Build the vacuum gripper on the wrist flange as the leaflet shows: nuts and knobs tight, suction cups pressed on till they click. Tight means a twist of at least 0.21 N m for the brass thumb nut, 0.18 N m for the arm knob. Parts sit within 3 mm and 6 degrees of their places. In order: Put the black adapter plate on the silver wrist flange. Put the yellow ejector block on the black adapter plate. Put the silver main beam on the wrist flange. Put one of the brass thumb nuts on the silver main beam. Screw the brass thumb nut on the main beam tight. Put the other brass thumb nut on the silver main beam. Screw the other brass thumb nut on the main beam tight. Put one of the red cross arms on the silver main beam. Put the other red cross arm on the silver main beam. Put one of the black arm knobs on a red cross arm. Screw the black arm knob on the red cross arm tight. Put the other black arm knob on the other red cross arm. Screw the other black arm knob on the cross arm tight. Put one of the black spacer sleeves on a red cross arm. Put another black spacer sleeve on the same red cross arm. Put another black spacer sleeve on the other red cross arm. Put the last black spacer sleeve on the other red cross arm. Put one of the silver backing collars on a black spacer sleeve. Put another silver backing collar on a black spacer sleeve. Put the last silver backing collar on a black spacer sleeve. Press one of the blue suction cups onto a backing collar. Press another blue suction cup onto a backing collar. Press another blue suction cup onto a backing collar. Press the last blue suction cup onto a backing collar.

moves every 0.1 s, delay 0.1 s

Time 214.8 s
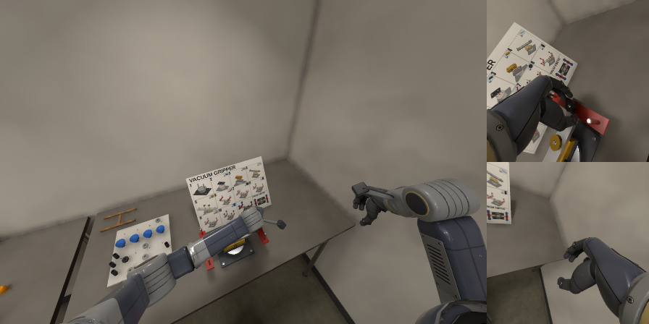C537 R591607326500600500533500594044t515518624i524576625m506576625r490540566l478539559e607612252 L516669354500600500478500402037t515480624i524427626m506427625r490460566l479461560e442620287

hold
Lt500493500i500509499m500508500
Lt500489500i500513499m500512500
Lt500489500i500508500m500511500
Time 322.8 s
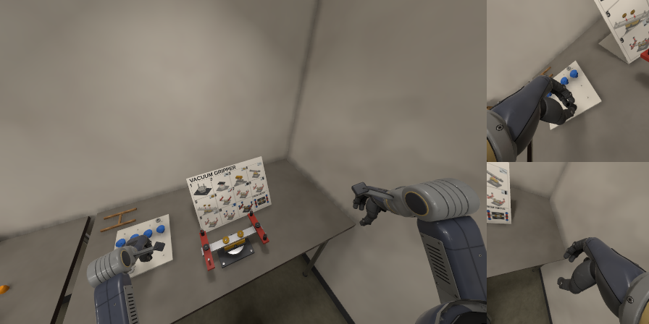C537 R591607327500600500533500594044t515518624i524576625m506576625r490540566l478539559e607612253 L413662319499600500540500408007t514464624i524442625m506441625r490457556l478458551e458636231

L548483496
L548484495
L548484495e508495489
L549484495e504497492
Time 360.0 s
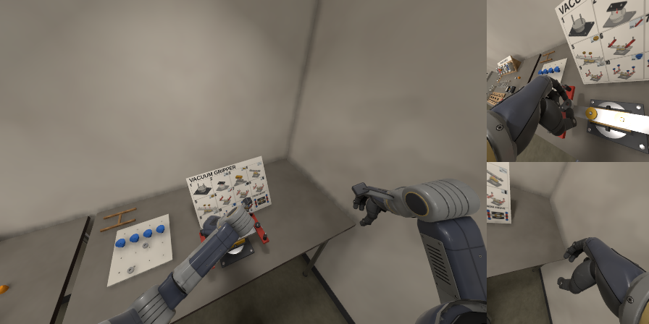C537 R591608326500600500533500594044t515518624i524576625m506576625r490540566l478539559e607612252 L477656337499600500585501448009t518470607i518437608m506455563r490458556l478459551e443630272

L549487501500510500500
L549487500500510499500
L549489501500510499500
L550492502500511499500e528482518
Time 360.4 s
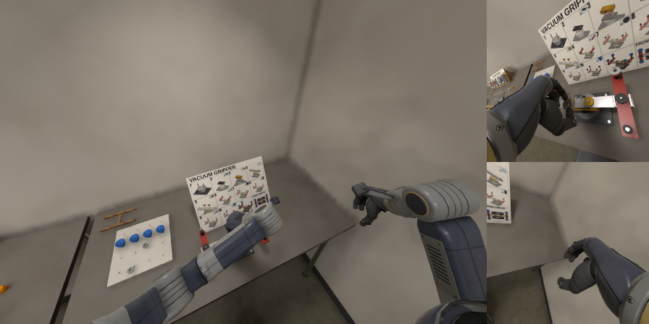C537 R591608326500600500533500594044t515518624i524576625m506576625r490540566l478539559e606612252 L499651338499600500576501435009t518470607i518437608m506455563r490458556l478459551e454624281

L548498503500510499500
L544506503500509499500
L532515502500508499500
L518520501500507499500
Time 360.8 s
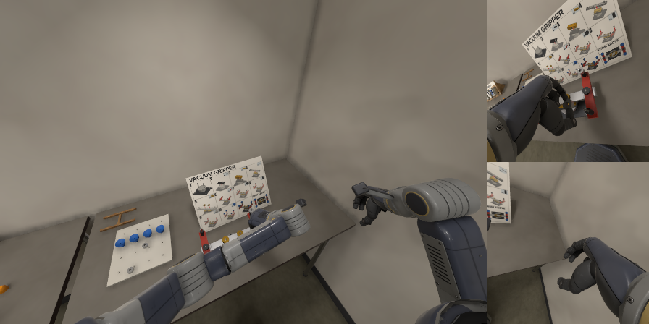C537 R591607326500600500533500594044t515518624i524576625m506576625r490540566l478539559e606612252 L520651339499600500566500425009t518470607i518437608m506455563r490458556l478459551e466616287

L506519499
L500514499501502499500
L498507499
L498502499
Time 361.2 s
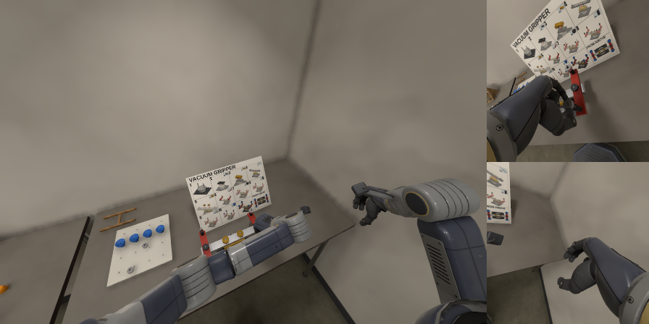C537 R591607326500600500533500594044t515518624i524576625m506576625r490540566l478539559e607612253 L523659340500600500562500421009t518470607i518437608m506455563r490458556l478459551e469617285

L499500499500500500500
hold
hold
L498499499
L497501499
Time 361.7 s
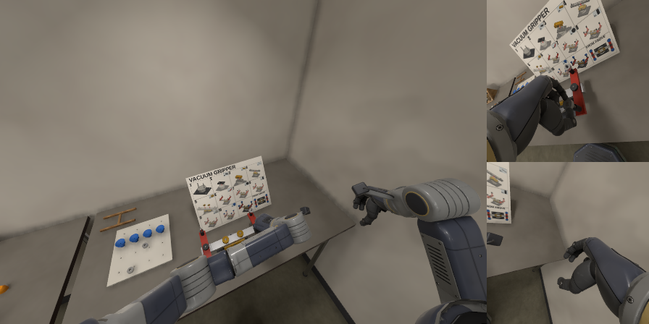C537 R591607326500600500533500594044t515518624i524576625m506576625r490540566l478539559e606612253 L523659340499600500562500421009t518470607i518437608m506455563r490458556l478459551e468617285

L497502499
L498502499
L499501499
hold
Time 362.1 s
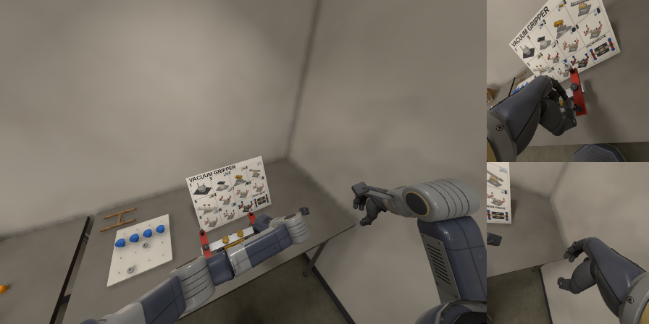C537 R591607326500600500533500594044t515518624i524576625m506576625r490540566l478539559e607612253 L522660340499600500562500421009t518470607i518437608m506455563r490458556l478459551e468617285

hold
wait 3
L498499498
hold
hold
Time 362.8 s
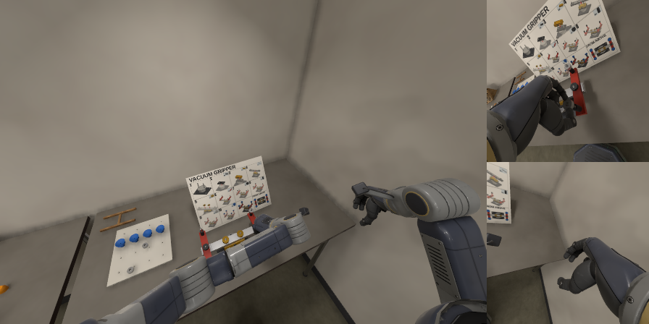C537 R591607326500600500533500594044t515518624i524576625m506576625r490540566l478539559e606612253 L522660339499600500562500421009t518470607i518437608m506455563r490458556l478459551e468617285

hold
L499500499
L499501499
L499501499
L499502499
L499503499
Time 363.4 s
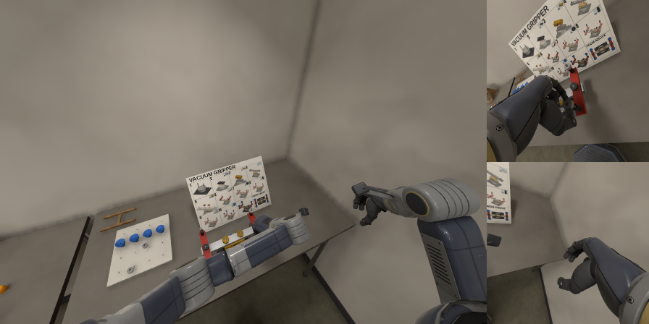C537 R591607326500600500533500594044t515518624i524576625m506576625r490540566l478539559e607612253 L522661340499600500562500421009t518470607i518437608m506455563r490458556l478459551e468618285

L498503499
hold
L499500499
hold
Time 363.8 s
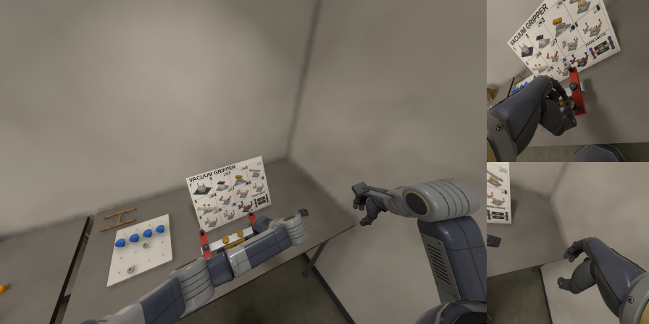C537 R591607326500600500533500594044t515518624i524576625m506576625r490540566l478539559e607612253 L522662340499600500562500421009t518470607i518437608m506455563r490458556l478459551e468618284

hold
L499504498
L498508498
L498508498
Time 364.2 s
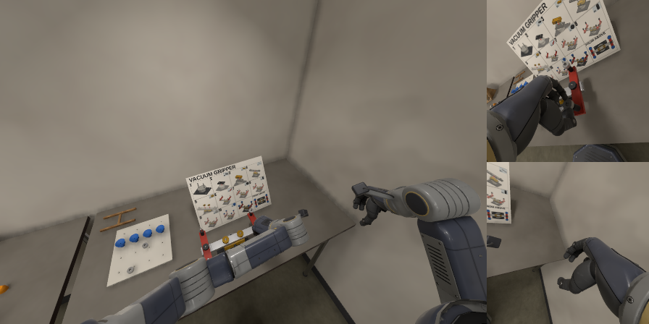C537 R591607326500600500533500594044t515518624i524576625m506576625r490540566l478539559e606612253 L522663339499600500562500421009t518470607i518437608m506455563r490458556l478459551e468618284

L498506498
hold
L498501498
hold
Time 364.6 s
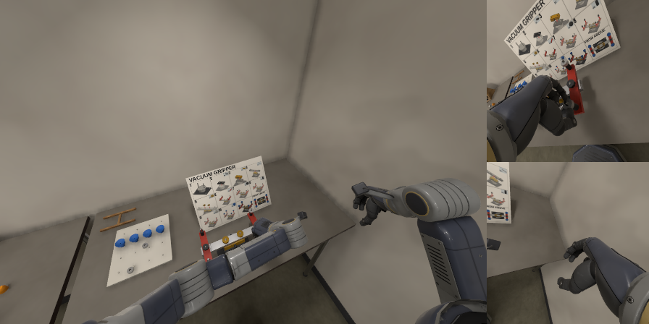C537 R591607326500600500533500594044t515518624i524576625m506576625r490540566l478539559e606612252 L522666339499600500562500421009t518470607i518437608m506455563r490458556l478459551e467619283

hold
Lt500498499i501505498r500499500l500499500
Lt500499499i500502499l500499500
Lt500501500i500499500r500501500l500501500
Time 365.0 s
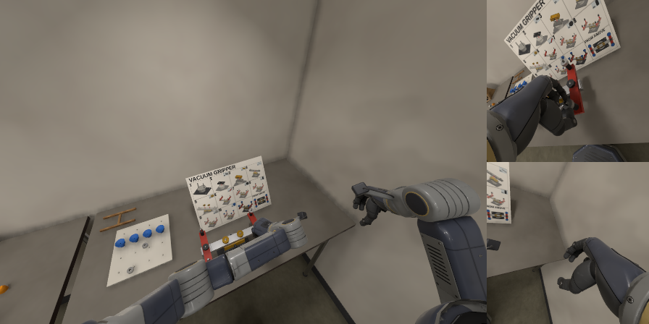C537 R591607326500600500533500594044t515518624i524576625m506576625r490540566l478539559e606612252 L522666339499600500562500421009t519470607i518437608m506455563r490458556l478458551e467619283

Lt500502500i500498500r500501500l500501500
Lt499504500i500497500
Lt499505501i499496500
Lt499508501i499491500m500501505r500501504l500500503
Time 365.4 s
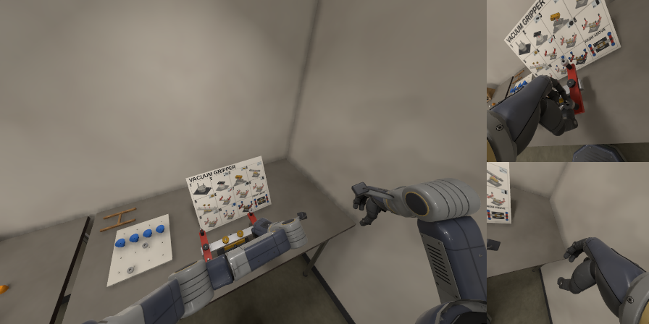C537 R591607326500600500533500594044t515518624i524576625m506576625r490540566l478539559e607612253 L521666339499600500562500421014t518474607i518434608m506455563r490459556l478459551e467619283

L500499499t499505499i499493499m500500506r500501503l501501503
Lt499502499m500500506r500501507l501501506
Lm500500506
L499498499r500500504l501501504
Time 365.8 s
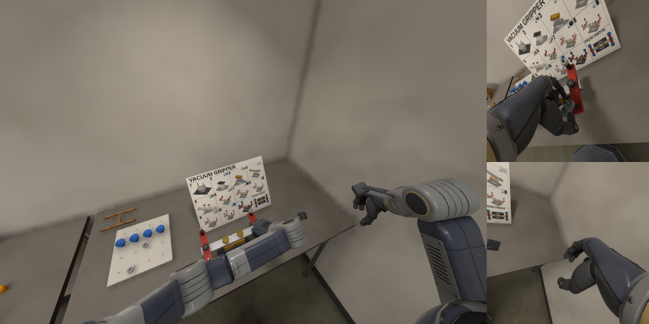C537 R591607326500600500533500594044t515518624i524576625m506576625r490540566l478539559e606612253 L522666339499600500562500421023t517479606i517427608m506456570r490460562l478460556e467619283

L499492499m500500503r500500502l500500502
L499483499r500500502
L497472499m500500501l500500501
L492464498
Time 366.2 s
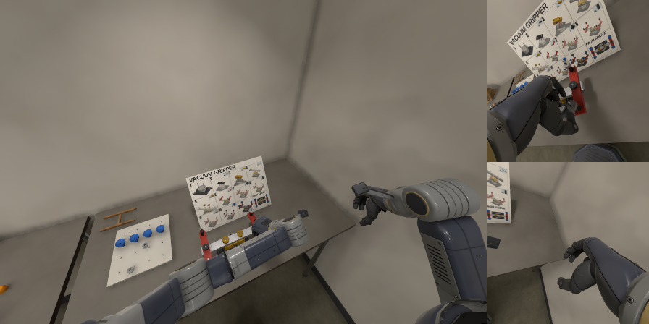C537 R591607326500600500533500594044t515518624i524576625m506576625r490540566l478539559e607612253 L522661339499600500562500421023t517479606i517427608m506456574r490460566l478461559e467618284

L479464497e486499507
L466470495e476504503
L457485492e469512494
L452498490
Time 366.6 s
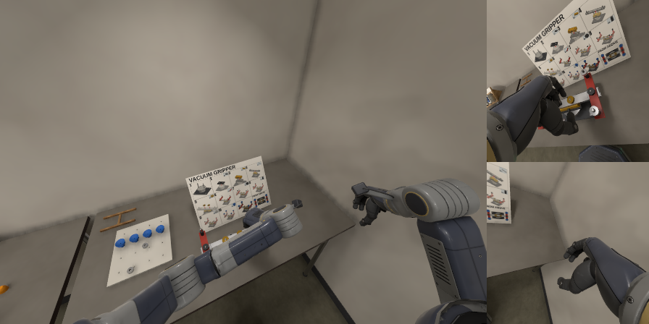C537 R591608326500600500533500594044t515518624i524576625m506576625r490540566l478539559e606612252 L511647338500600500562500421023t517479606i517427608m506456574r490460566l478461560e461619286

L449508490
L449512492
L450513492
L451512492
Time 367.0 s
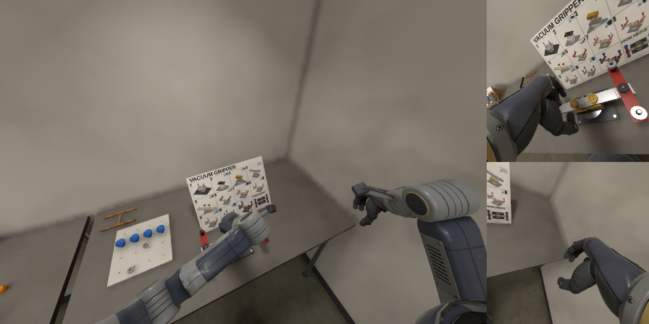C537 R591608326500600500533500594044t515518624i524576625m506576625r490540566l478539559e607612252 L489651335500600500562500421023t517479606i517427608m506456574r490460566l478461560e446628276

L451512491
L450512491
L450513491
L451513491
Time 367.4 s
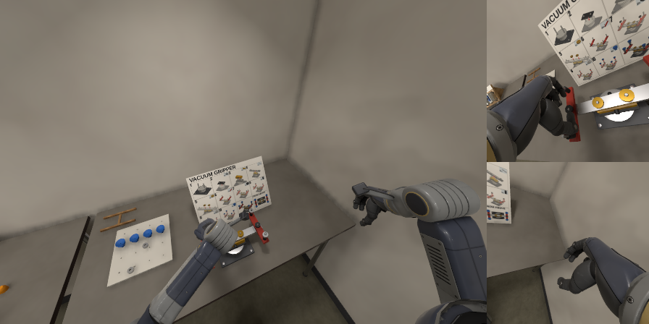C537 R591608326500600500533500594044t515518624i524576625m506576625r490540566l478539559e607612252 L468656331500600500562500421023t517479606i517427608m506456574r490460566l478461560e438635257

L451513491
L451514491
L451514491
L450514490
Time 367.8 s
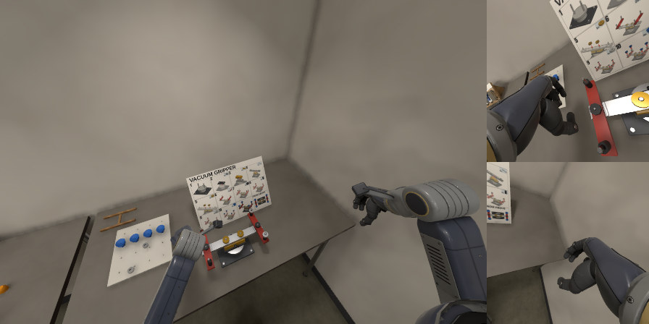C537 R591608327500600500533500594044t515518624i524576625m506576625r490540566l478539559e607612253 L447662328500600499562499421023t517479606i517427608m506456574r490460566l478461560e443637237

L449513490
L449513490
L450513491
L451512492
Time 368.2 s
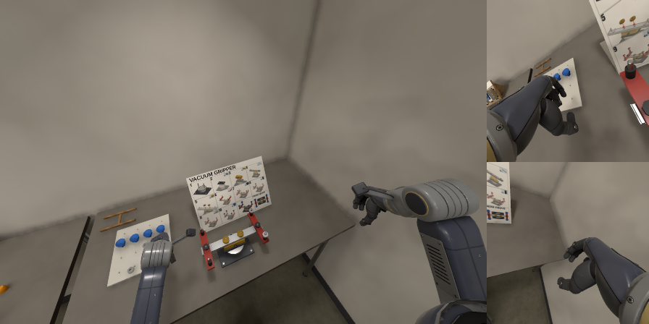C537 R591608327500600500533500594044t515518624i524576625m506576625r490540566l478539559e607612253 L424668324500600499562500421023t517479606i517427608m506456574r490460566l478461560e451637228

L450512492
L450514492
L451514492
L452512492
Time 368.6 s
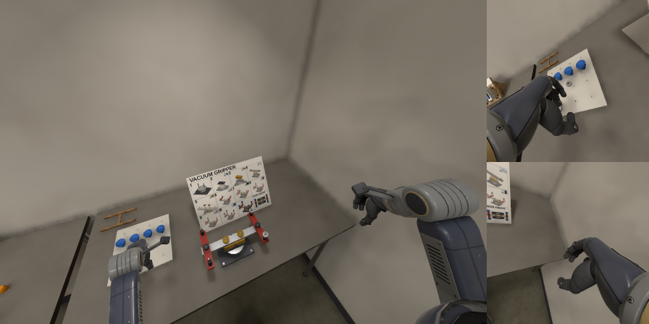C537 R591608327500600500533500594044t515518624i524576625m506576625r490540566l478539559e607612253 L403674321500600499562500421023t517479606i517427608m506456574r490460566l478461560e452637231

L454515491
L458519492
L468520494
L478520496
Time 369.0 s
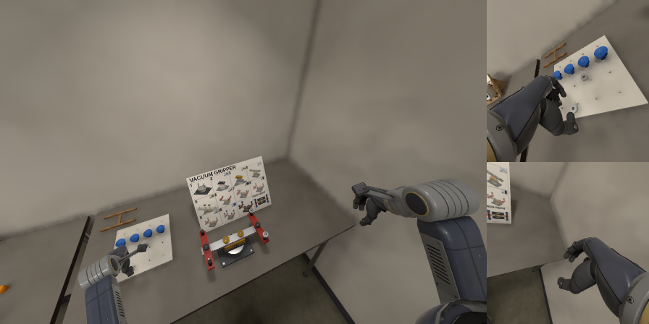C537 R591608327500600500533500594044t515518624i524576625m506576625r490540566l478539559e607612253 L384682318500600500562500421023t517479606i517427608m506456574r490460566l478461560e448637236

L488518497
L496514498
L499508499
L500502499
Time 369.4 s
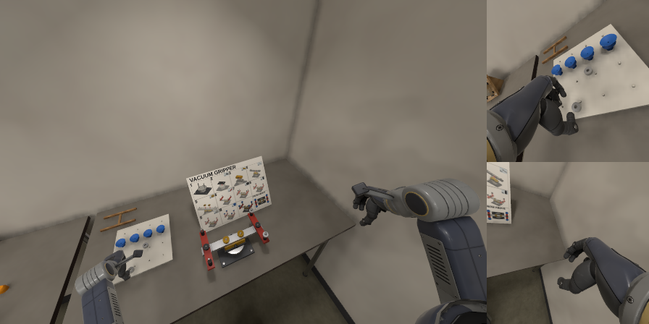C537 R591608327500600500533500594044t515518624i524576625m506576625r490540566l478539559e607612253 L379689318500600500562500421023t517479606i517427608m506456574r490460566l478461560e446637238

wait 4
L500500499
hold
L500500500
hold
L500500499
hold
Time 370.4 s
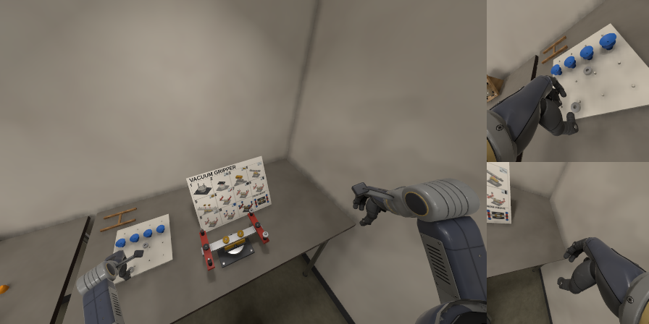C537 R591608327500600500533500594044t515518624i524576625m506576625r490540566l478539559e607612253 L379689318500600500562500421023t517479606i517427608m506456574r490460566l478461560e445637238

L500503499i500501500
L500510499
L500515499
L499515498
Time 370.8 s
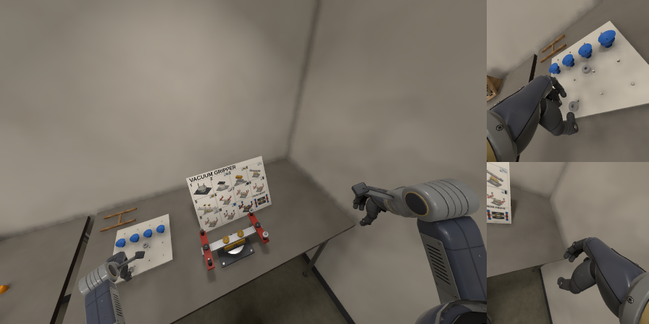C537 R591608327500600500533500594044t515518624i524576625m506576625r490540566l478539559e607612253 L380692318500600500562500421022t517479606i517428607m506456574r490460566l478461560e446637238

L499513499
L499510499
L500506499
hold
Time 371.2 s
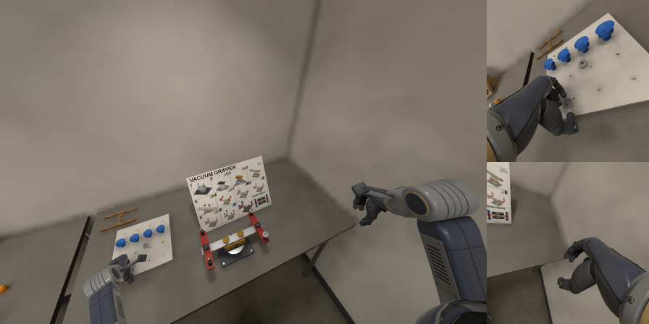C537 R591608327500600500533500594044t515518624i524576625m506576625r490540566l478539559e607612253 L379698318500600500562500421022t517479606i517428607m506456574r490460566l478461560e445637238

hold
Lt500496500i500504500
Lt500495500
Li500505500
Lt500497500i500505500
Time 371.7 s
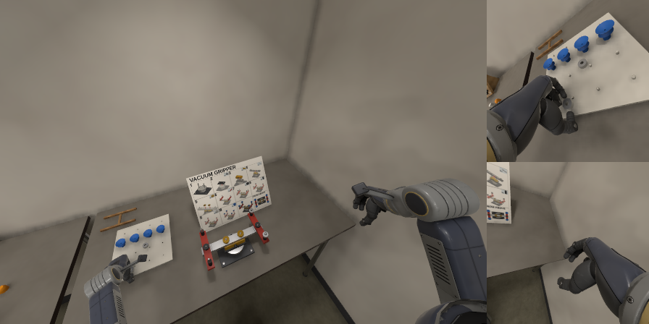C537 R591608327500600500533500594044t515518624i524576625m506576625r490540566l478539559e607612253 L379698318499600500562500421018t517476607i517431607m506456574r490460566l478461560e445637238

hold
Lt501498500i501505500
Lt501498500i501505501
Lt500497500
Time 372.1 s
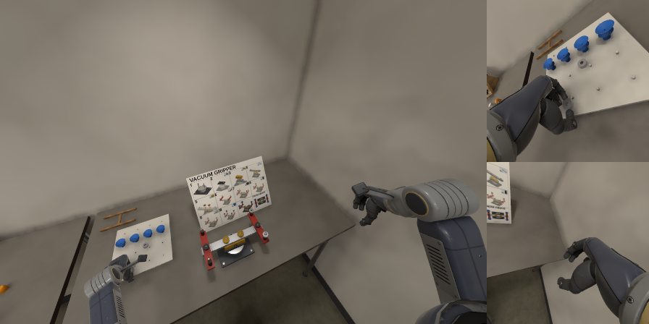C537 R591608327500600500533500594044t515518624i524576625m506576625r490540566l478539559e607612253 L379698318500600500562500421012t517473607i518436607m506456574r490460566l478461560e445637238

Lt500501500i500501500
L500501499t500498498i500502498m500500499r500500499l500500499
Lt500496498i500504497m500500497r500500497l501500497
L500499499
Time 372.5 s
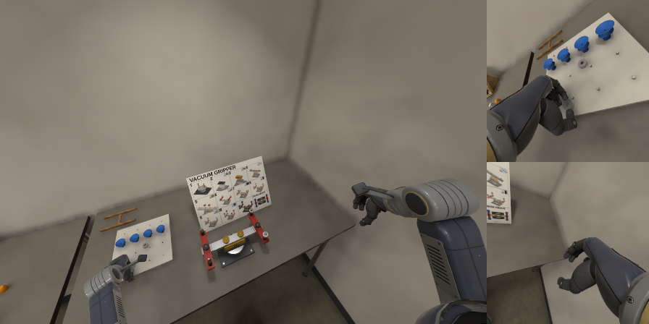C537 R591608327500600500533500594044t515518624i524576625m506576625r490540566l478539559e607612253 L379698318500600500562500421010t517473607i518438608m506456574r490460566l478461559e445637239

L499492499t500496499i501505499m500500497r500500497l501499497
L500484500500501500500m500500497r500500497
L508476503500503500500i501506498m500500497r500500497l500500498
L518470506500506500500m500500497r500500497l500500498
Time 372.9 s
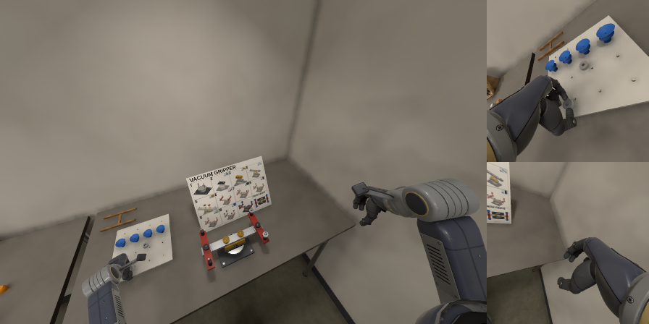C537 R591608327500600500533500594044t515518624i524576625m506576625r490540566l478539559e607612253 L380695318500600500561500421009t517470606i518437608m506456570r490460562l479460556e445637238

L528470510500507500500
L537472512500508500500m500500497r500499497l500499498
L541475514500508500500
L542477516500508500500m500500497l500499498
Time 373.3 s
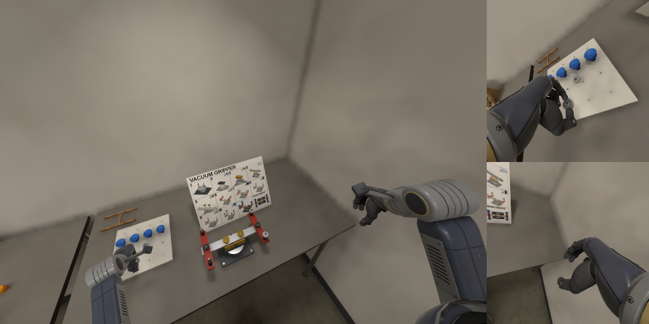C537 R591608327500600500533500594044t515518624i524576625m506576625r490540566l478539559e607612253 L391682322499600500553500415008t518470607i518437608m506456566r490460559l479460553e448637236

L541478516500508499500
L540478515500508499500m500499498r500499499l500499499
L541478515500508499500
L543478514500508500500
